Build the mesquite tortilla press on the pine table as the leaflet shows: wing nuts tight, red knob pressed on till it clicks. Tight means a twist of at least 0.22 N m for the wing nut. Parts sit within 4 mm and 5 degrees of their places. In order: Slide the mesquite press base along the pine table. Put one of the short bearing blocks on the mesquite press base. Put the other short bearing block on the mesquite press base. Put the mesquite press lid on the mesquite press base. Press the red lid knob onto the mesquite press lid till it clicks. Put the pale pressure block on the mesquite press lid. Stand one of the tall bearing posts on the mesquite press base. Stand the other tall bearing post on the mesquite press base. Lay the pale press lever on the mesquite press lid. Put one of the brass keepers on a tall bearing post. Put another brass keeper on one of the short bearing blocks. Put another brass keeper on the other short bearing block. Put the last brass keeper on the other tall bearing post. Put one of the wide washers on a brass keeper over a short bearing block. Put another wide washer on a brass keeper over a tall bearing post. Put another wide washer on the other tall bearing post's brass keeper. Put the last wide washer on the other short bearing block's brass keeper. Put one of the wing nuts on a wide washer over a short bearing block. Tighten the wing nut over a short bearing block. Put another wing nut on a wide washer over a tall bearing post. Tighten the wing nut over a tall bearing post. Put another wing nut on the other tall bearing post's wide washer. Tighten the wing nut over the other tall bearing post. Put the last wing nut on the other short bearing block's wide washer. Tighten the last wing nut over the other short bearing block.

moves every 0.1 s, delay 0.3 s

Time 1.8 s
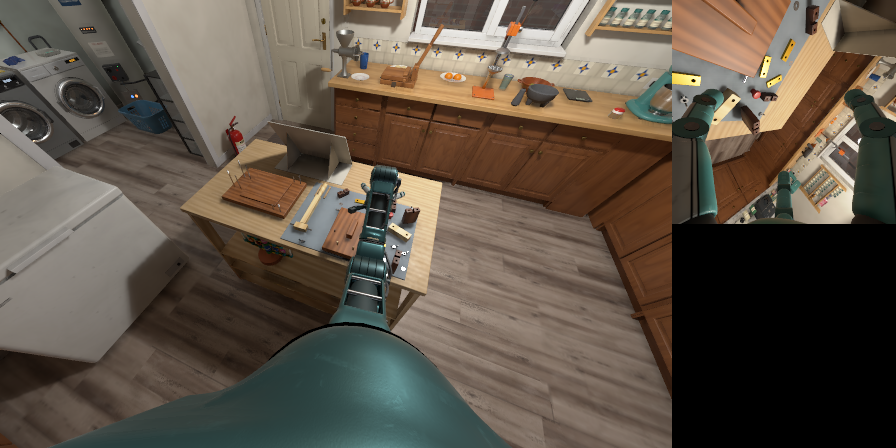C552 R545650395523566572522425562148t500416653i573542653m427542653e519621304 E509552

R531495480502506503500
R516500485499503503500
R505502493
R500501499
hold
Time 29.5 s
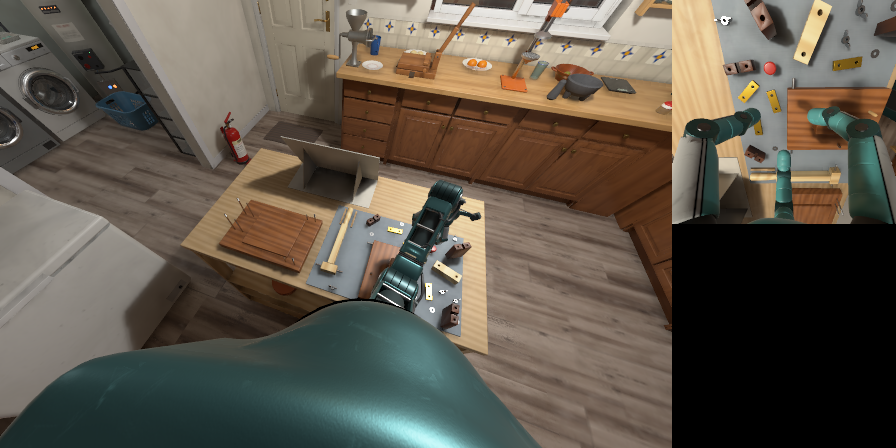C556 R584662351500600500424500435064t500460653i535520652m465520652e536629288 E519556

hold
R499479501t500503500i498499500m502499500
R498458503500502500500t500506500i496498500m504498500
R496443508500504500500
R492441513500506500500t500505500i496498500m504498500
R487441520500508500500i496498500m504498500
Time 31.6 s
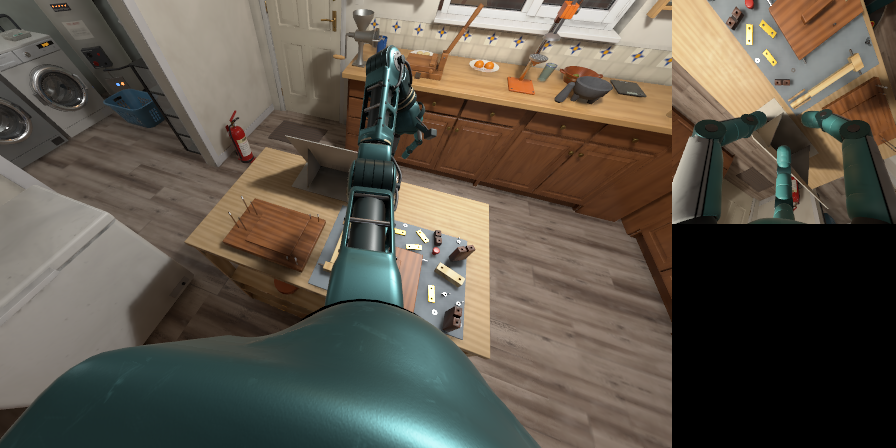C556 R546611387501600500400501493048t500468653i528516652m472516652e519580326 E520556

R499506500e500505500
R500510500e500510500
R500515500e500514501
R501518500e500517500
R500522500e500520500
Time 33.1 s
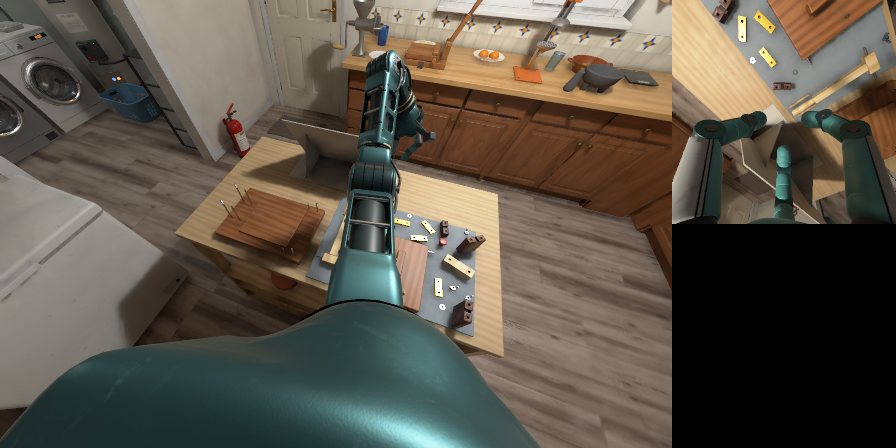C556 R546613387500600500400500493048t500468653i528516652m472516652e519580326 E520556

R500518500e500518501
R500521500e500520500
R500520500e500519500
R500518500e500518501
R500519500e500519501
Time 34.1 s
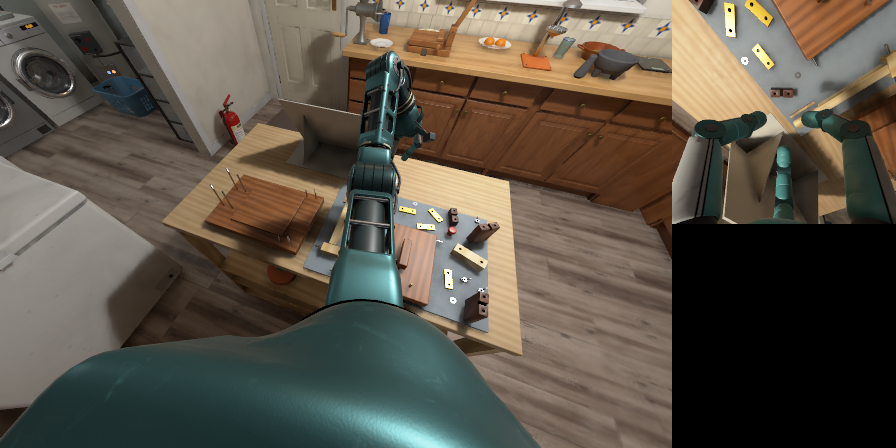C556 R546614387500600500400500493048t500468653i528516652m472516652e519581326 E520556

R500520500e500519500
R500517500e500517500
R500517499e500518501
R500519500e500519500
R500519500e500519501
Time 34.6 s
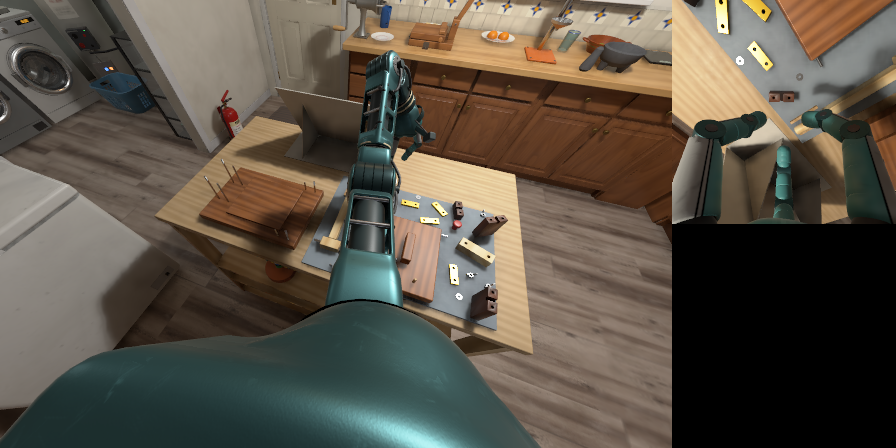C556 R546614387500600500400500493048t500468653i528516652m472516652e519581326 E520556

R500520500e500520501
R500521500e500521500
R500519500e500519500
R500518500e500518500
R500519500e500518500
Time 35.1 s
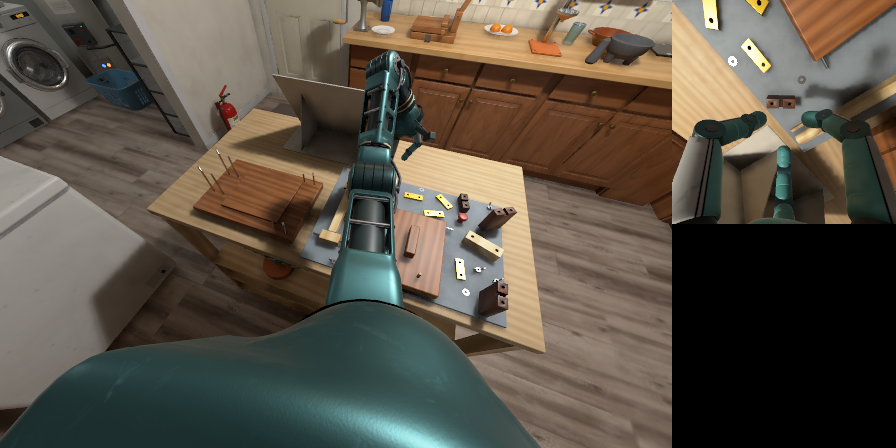C556 R546613387500600500400500493048t500468653i528516652m472516652e519580326 E520556

R500518500e500517500
R500516500e500516500
R500514500e500515501
R500512499e501514502
R500508499e501511502
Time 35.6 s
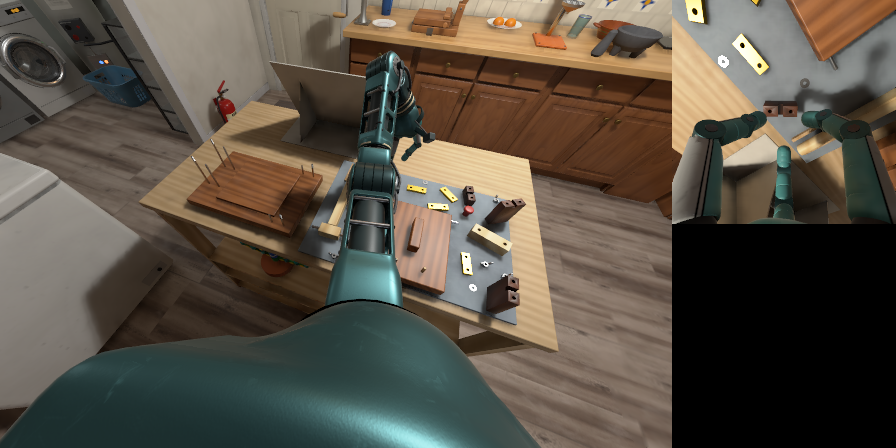C556 R546614387500600500400500493048t500468653i528516652m472516652e519581326 E520556

R500504500
hold
hold
R500517501500501501500
R500533502
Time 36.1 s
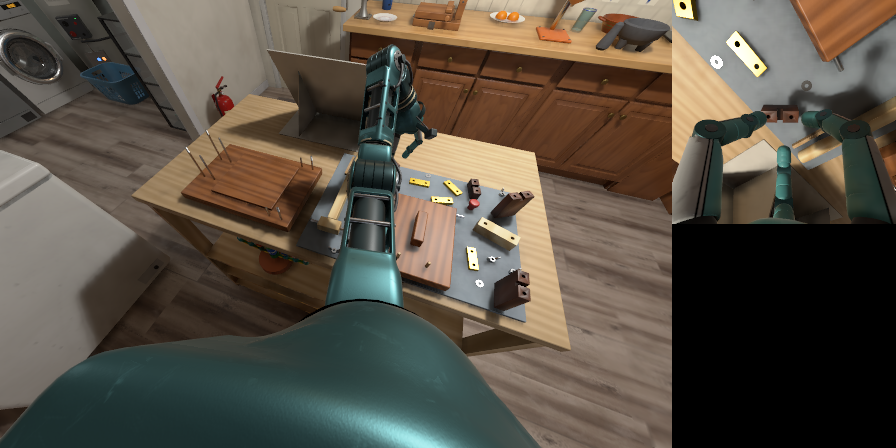C556 R546611387500600500400500493048t500468653i528516652m472516652e519580326 E520556

R500540501
R500534501
R500524500
R500515500
R500507500
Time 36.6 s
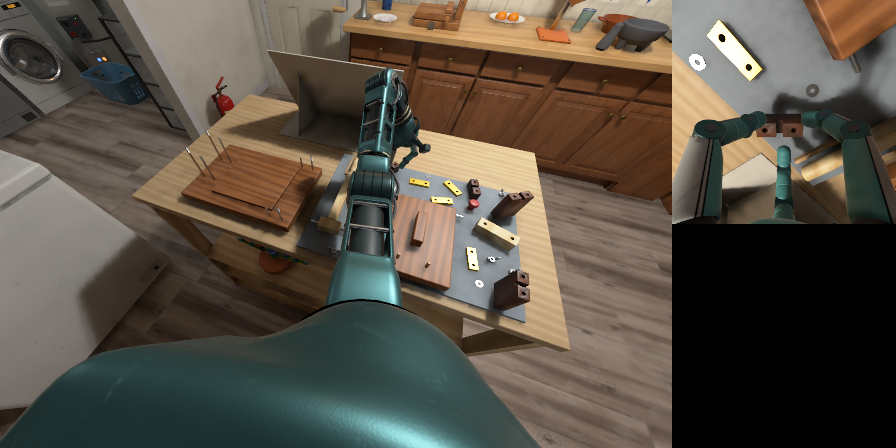C556 R546623387499600500400499494048t500468653i528516652m472516652e519585325 E520556

hold
hold
Rt500505500i496498500m504497500
Rt500511500i491495500m509495500
Rt500511500i490494500m510494500
Rt500503499i497498499m503498499
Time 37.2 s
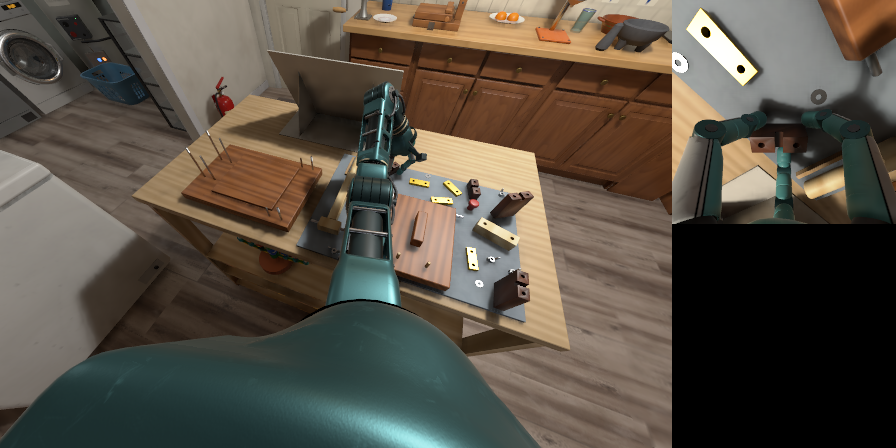C556 R546629388500600500400500494048t500468652i528516652m472516652e519589324 E520556

R499502500t500505498i493496497m507496497
Rt500508496i490494495m511494494
Ri491495496m511494495
Rm510494496
R500499500
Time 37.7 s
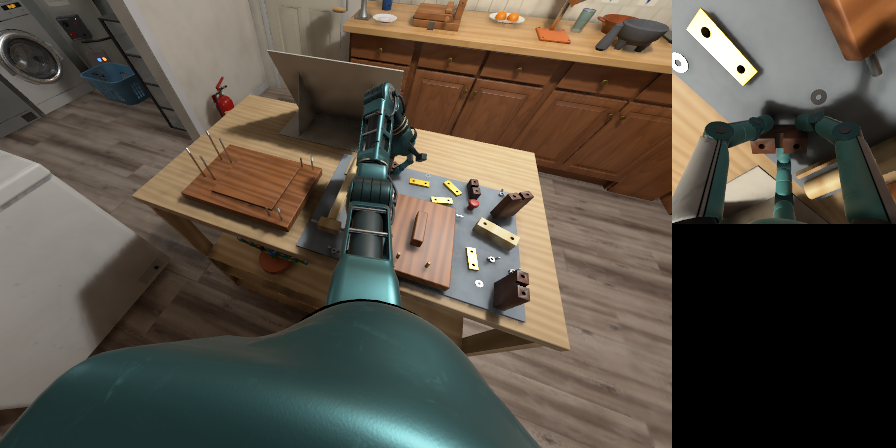C556 R546629388500600500400500494031t500477652i520512651m479512652e519589324 E520556

R500495500t500504499
R500487500
R500477500
R500471500
R500467500
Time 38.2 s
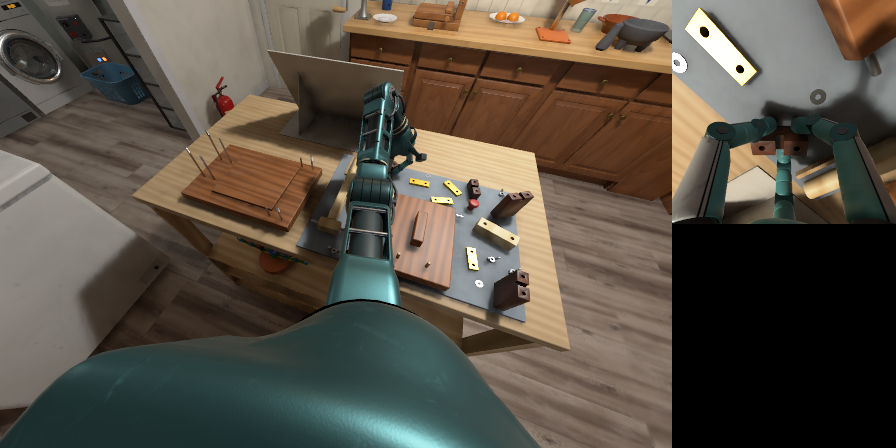C556 R546628388499600500400499494025t500481650i516509650m479512652e519589324 E520556

R500474500
R500486500
hold
hold
hold
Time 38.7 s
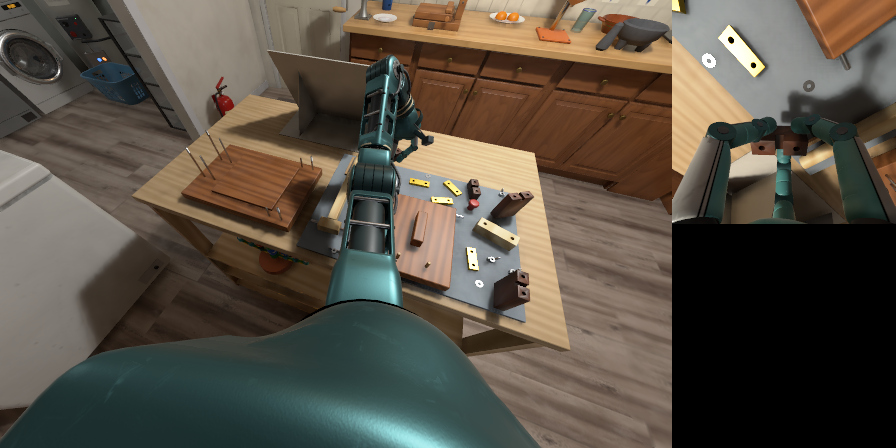C556 R546615388499600501400500494025t500481651i516509650m478512652e519581326 E520556

R489489504503499500500
R475478509507497500500
R458474512512495501500
R447478512514493502500
R441481512516492502500
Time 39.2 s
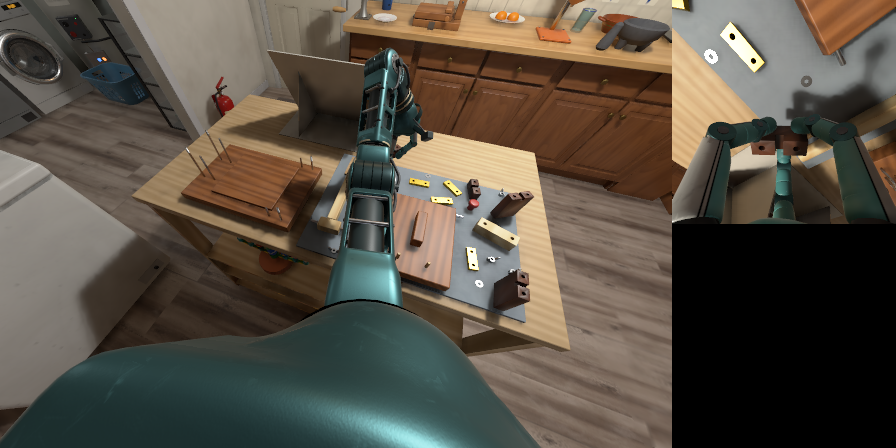C556 R543611389499600503400500493025t500481651i516509650m478512652e518581326 E520556

R439481512517492502500
R439482508517492502500
R438482503516492501500
R439484494513492500500
R439484487510491500500
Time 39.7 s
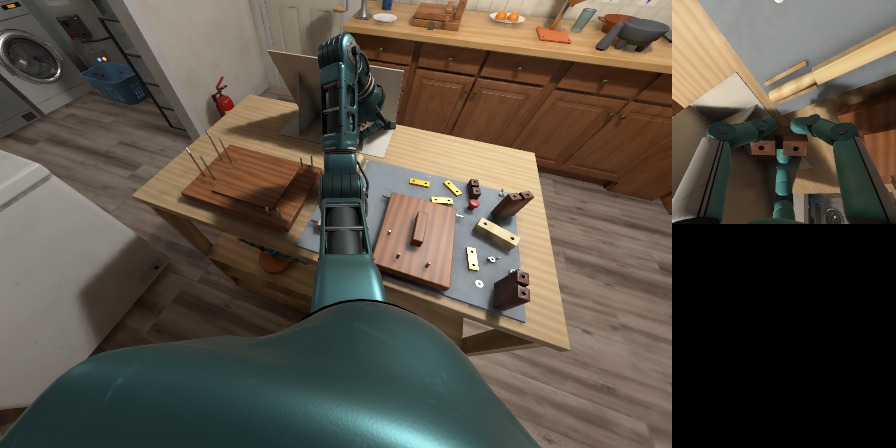C556 R515600396495595530402501480025t500481651i516509650m478512652e505587325 E520556

R440484483510491499500
R443483485513492499500
R457481497516497504500
R473479511518503510500
R487479521519509517500
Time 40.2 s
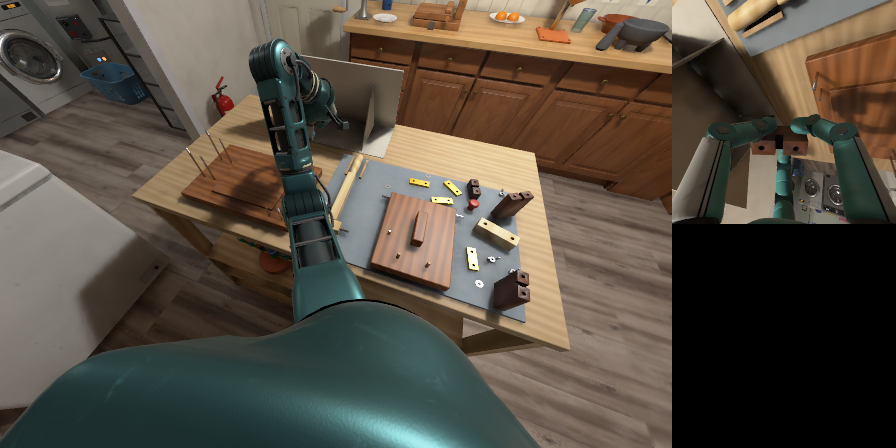C556 R483591391489586549406507467025t500481651i516509650m478512652e486594320 E520556

R493480524518512521500
R496482522516514524500
R495485518513515526500
R495488514510514528500
R495490513508513530500
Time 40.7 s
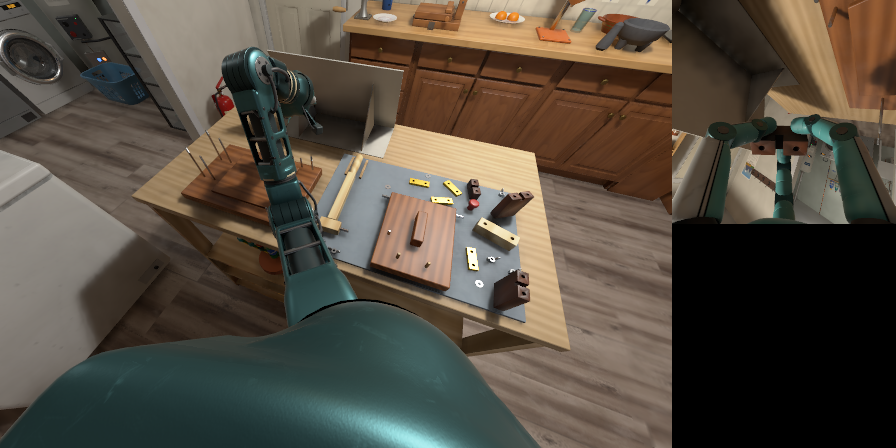C556 R471580399479562575403493478025t500481651i516509650m478512652e479597316 E520556

R495490512508512530500
R493490512507511530500
R492494509504510531500
R492499506500509531500
R492503504497509531500
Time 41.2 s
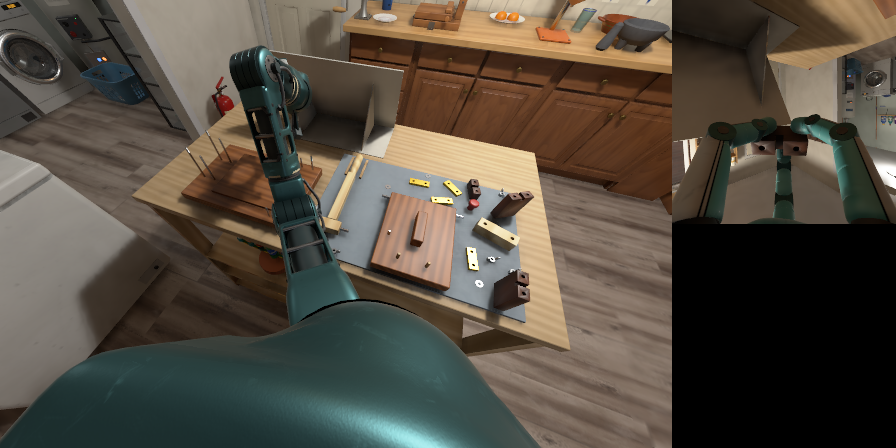C556 R468573407474535590415447496025t500481651i516509650m478512652e481596317 E520556

R490504503495508532500
R489502503494508532500
R489501503494507531500
R488500503494507531500
R488500502493507531500
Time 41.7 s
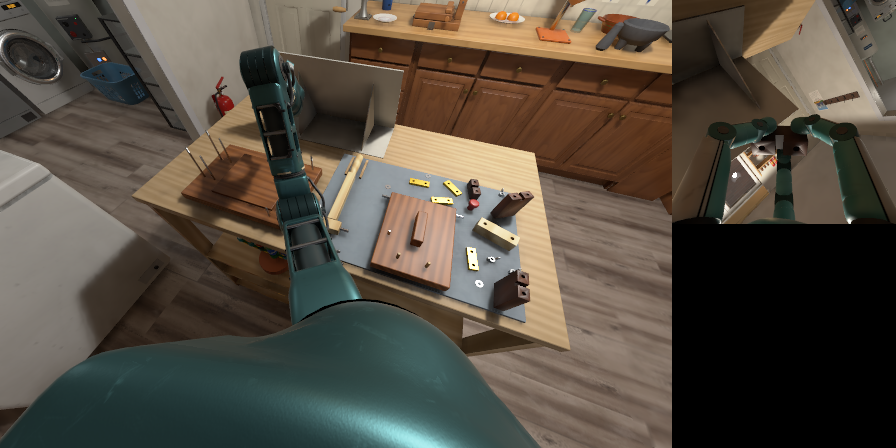C556 R463573410473523593457410510025t500481651i516509650m478512652e483596318 E520556

R489502499490507530500
R491506497486508529500
R492510494484508527500
R493511493482509526500
R494511493481510525500
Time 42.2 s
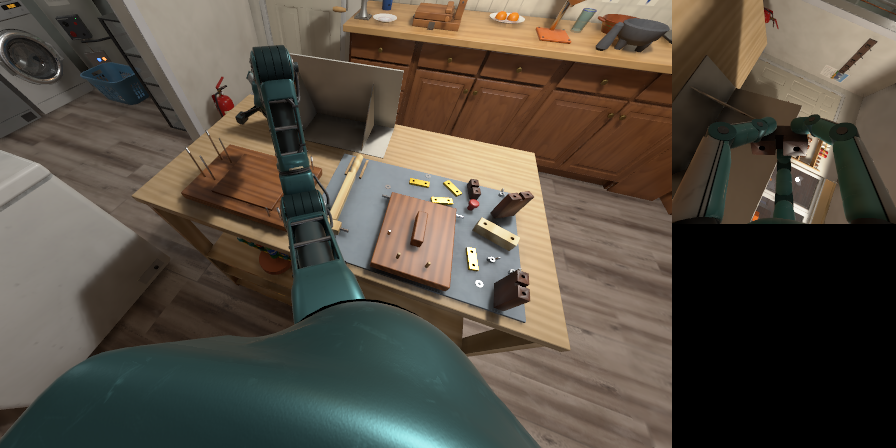C556 R457574411474522594512404526025t500481651i516509650m478512652e485594320 E520556

R495509494482511525500
R496508494482512524500
R498509494481514523500
R500509493480515522500
R501511491479515520500
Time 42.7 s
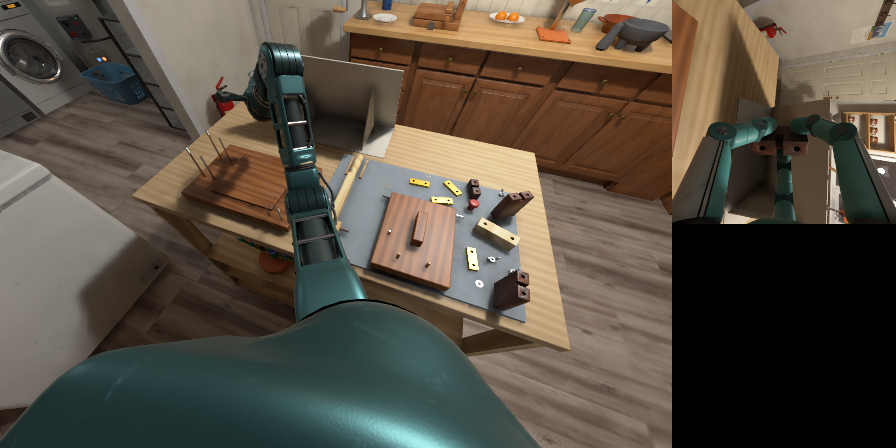C556 R454580407477540588558433546025t500481651i516509650m478512652e488593321 E520556

R503512490478516518500
R504513489477517516500
R506513489477518515500
R507513489478519513500
R509514489477520512500
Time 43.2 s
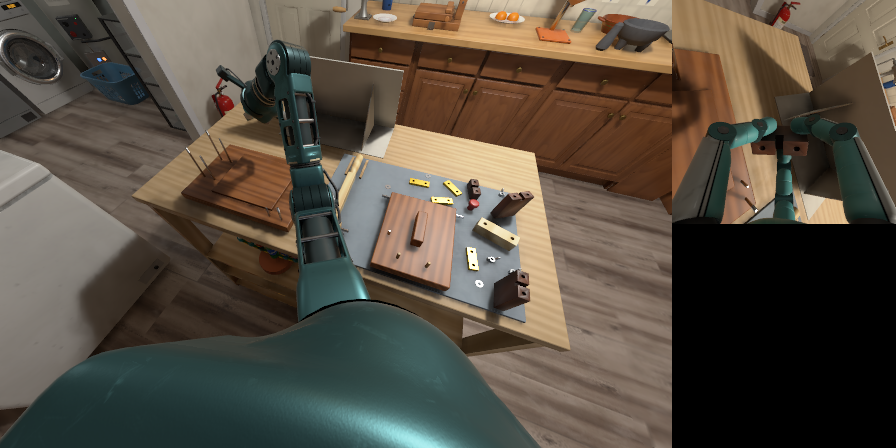C556 R454586402481564574588477542025t500481651i516509650m478512652e490592322 E520556

R509513488477521511500
R511512488478522509500
R512512489479523508500
R513512489479524507500
R515512489479525505500
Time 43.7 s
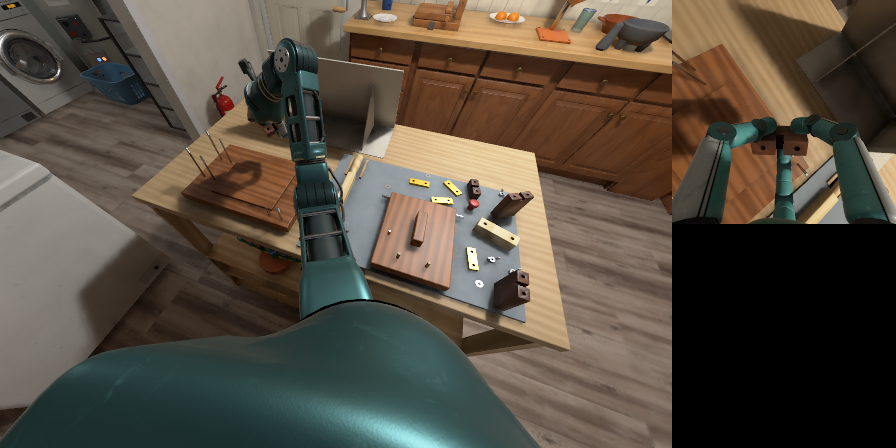C556 R458593396487586549599509510025t500481651i516509650m478512652e492591322 E520556

R517511489480526504500
R517511489481527503500
R518510489482527501500
R519510490482527500500
R518509491485525499500
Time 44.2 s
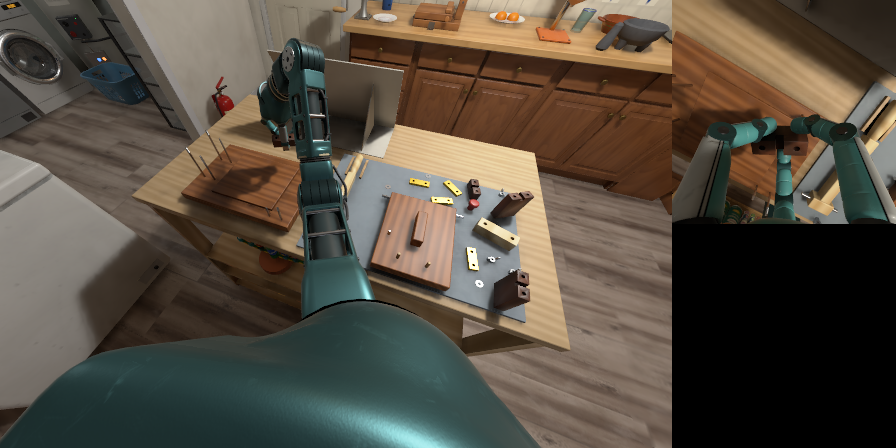C556 R466600389492598519591514462025t500481651i516509650m478512652e494590323 E520556

R516508493489520498500
R510504496494512498500
R504501498
hold
hold
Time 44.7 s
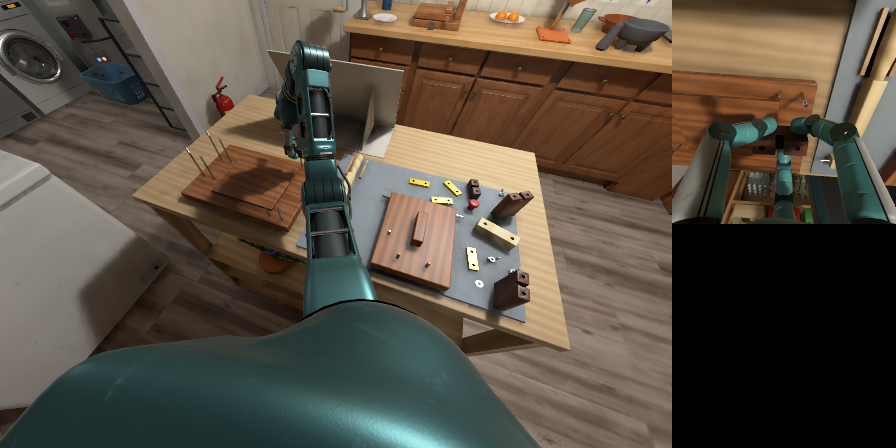C556 R475605384496600495567499426025t500481651i516509649m478512652e496589324 E520556

hold
hold
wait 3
R505500507
R510501513
R512504516
